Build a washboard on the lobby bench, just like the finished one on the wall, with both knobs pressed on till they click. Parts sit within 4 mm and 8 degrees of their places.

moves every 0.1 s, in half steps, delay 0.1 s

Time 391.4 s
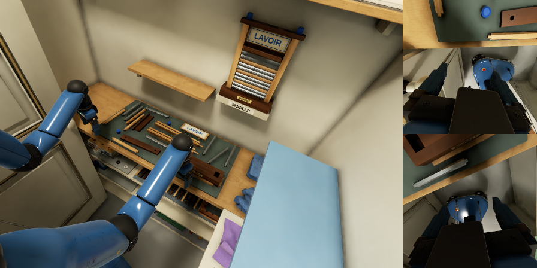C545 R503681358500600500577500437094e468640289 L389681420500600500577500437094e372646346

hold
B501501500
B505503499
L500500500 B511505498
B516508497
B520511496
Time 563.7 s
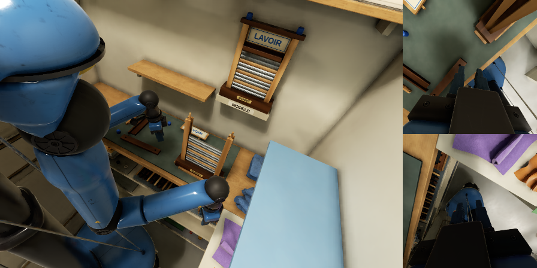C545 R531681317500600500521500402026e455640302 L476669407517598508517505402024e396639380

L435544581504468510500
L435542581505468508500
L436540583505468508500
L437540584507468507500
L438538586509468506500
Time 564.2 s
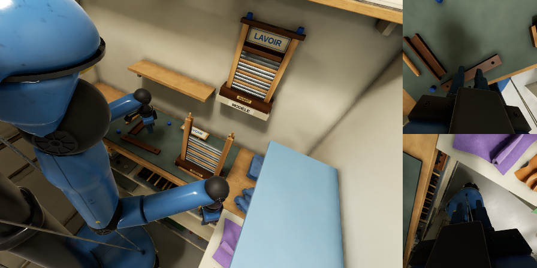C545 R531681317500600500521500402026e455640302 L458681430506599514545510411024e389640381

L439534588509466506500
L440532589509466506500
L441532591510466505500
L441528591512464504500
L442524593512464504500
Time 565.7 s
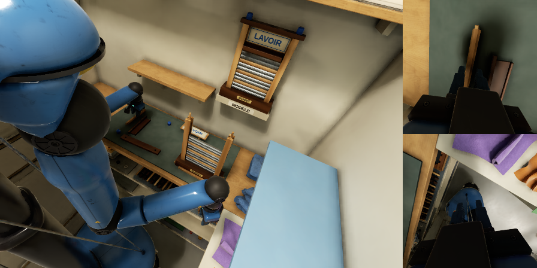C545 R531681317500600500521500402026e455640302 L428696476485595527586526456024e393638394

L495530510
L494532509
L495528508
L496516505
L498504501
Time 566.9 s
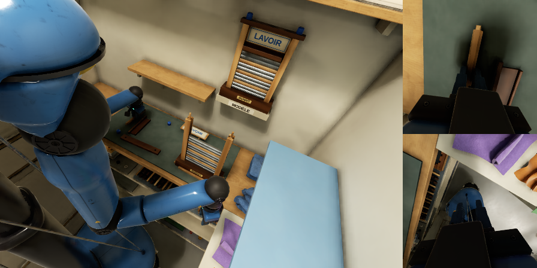C545 R531681317500600500521500402026e455640302 L427704478485595527586526456017e393637396

hold
hold
L504480495502504499500
L511458488502508499500
L524442478502516496500
L536434468504524495500
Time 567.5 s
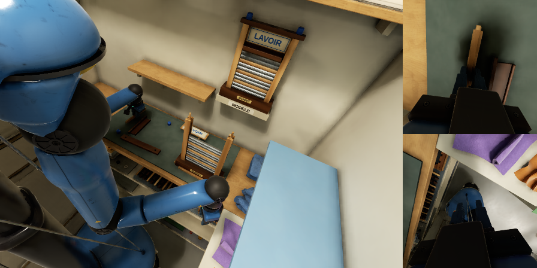C545 R531681318500600500521500402026e455641302 L429698477487595529584526453016e392638394

L544436461502528496500
L547440461501528494500
L541452467500524496500
L532466475501518497500
L518484487
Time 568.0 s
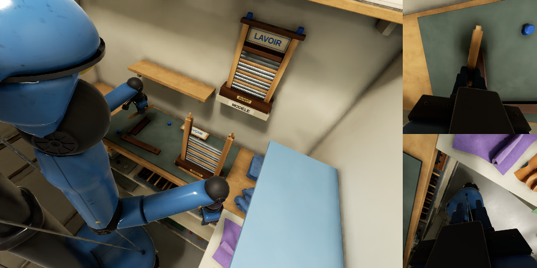C545 R531681317500600500521500402026e455640302 L440682467499595532571523434016e390639388

L505496497500504500500
hold
hold
L522478482501510497500
L546456464501522497500
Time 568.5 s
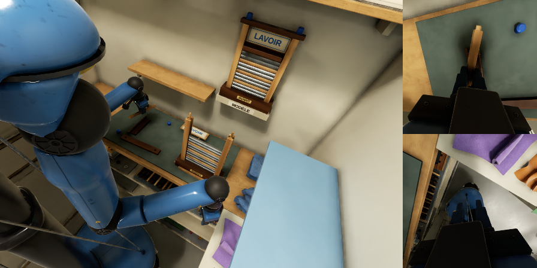C545 R531681318500600500521500402026e455640302 L442680465501595532569523431016e390639387

L562446452501530497500
L572440445501534494500
L577438442501536494500
L580440443500538496500
L581442445500538496500
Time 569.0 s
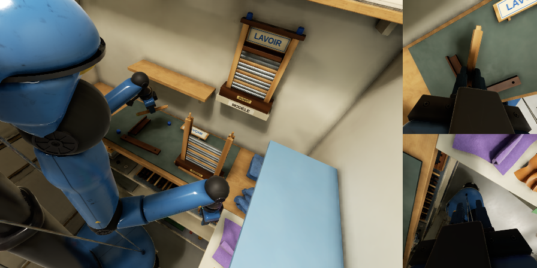C545 R531681317500600500521500402026e455640302 L461664451514594532545522414016e393639386

L581446445500536496500
L583446443500536496500
L583446441500538496500
L583448441497538495500
L584448442497538495500
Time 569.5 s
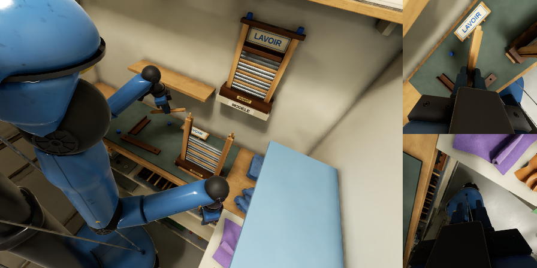C545 R531681318500600500521500402026e455640302 L484649435528593524513521403016e405636389

L584450442500536496500
L584450442500536496500
L584450442500536496500
L584450442500534496500
L583452441500532496500
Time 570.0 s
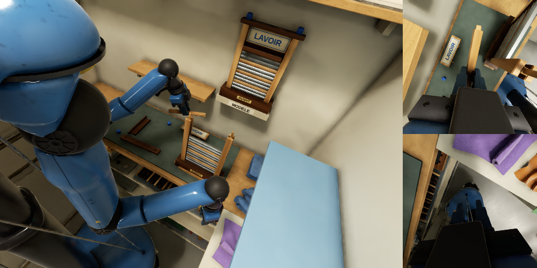C545 R531681318500600500521500402026e455640302 L508635418538592511479520404016e422629391

L579452438501528494500
L577452435502524496500
L571452432503518498500
L554458428506506499500
L535466428506498499500
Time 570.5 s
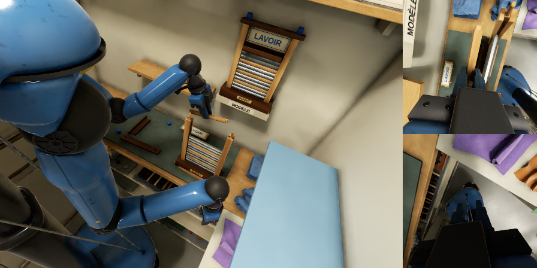C545 R531681318500600500521500402026e455640302 L529622400541591505459523412016e440618387

L508484441504498500500
L483500458
L483502480
hold
hold
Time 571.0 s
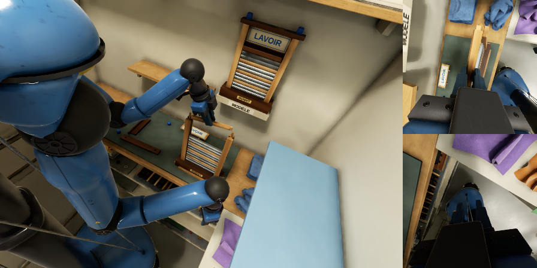C545 R531681317500600500521500402026e455641302 L529619388542591508461526412016e442616380

hold
L502514499502500503500
L499526498503500505500
L499534498504500507500
L500540500504500507500
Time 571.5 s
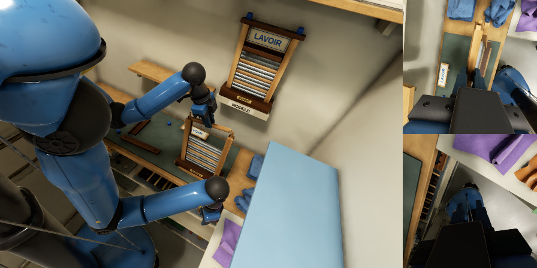C545 R531681317500600500521500402026e455641302 L529623388539592509460526412016e442617379

L500548500504500510500
L500556500505500511500
L500572500506500513500
L499584498507500512500
L501568497504500507500
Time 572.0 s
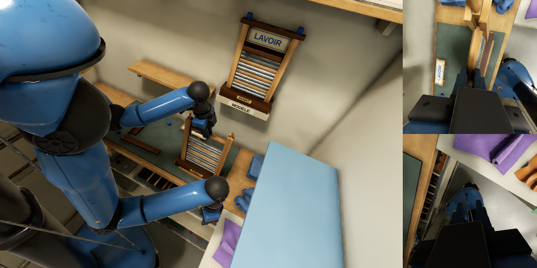C545 R531681318500600500521500402026e455640302 L530640388529595514457526414016e440618378

L500544500501500502515
L498522501500500500508
hold
hold
hold
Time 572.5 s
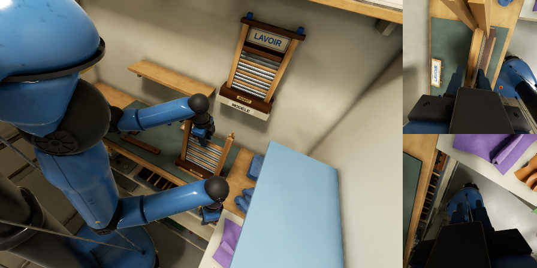C545 R531681318500600500521500402026e455640302 L530649388527595515456526414031e438620377

hold
hold
hold
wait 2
L484480489501498497530
L464464476500494493500
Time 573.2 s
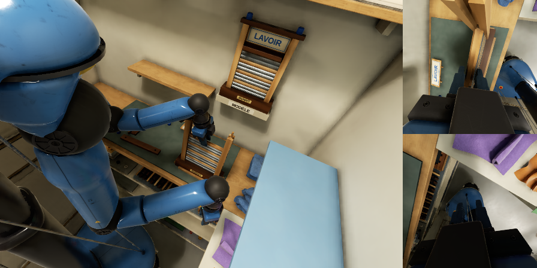C545 R531681318500600500521500402026e455640302 L529648388527595515457526414024e438620377

L440472464498484489500
L419490461496476486500
L411502478494470487500
L410510500491466489500
L416516517490466492500
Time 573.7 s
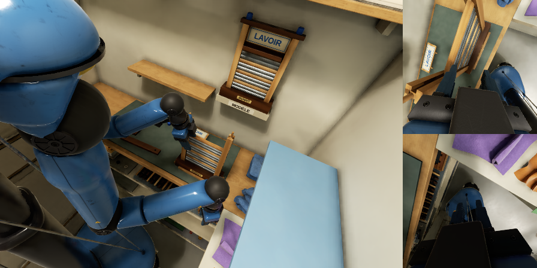C545 R531681317500600500521500402026e455641302 L510644381535592518478527406054e423630374

L419522529491464496500
L423526539490464499500
L423530546490466499500
L424532552490466499500
L425534557491464501500
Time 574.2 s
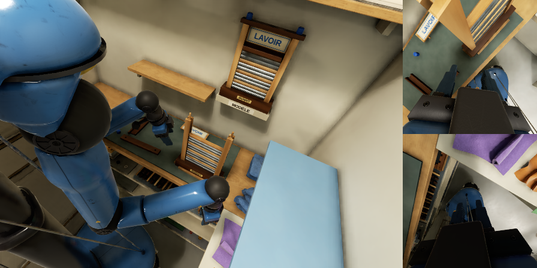C545 R531681318500600500521500402026e455640302 L488651391532593520511518402054e403638376

L425538561491464501500
L429540563491466501500
L431544567492466503500
L432544569493466504500
L432546569495466503500
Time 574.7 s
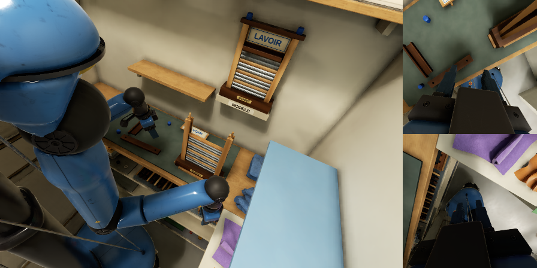C545 R531681318500600500521500402026e455640302 L468662409524595521544509410054e386640377

L435546569495468503500
L438548570497468502500
L440548570497468502500
L441550572498470501500
L444552576500470500500
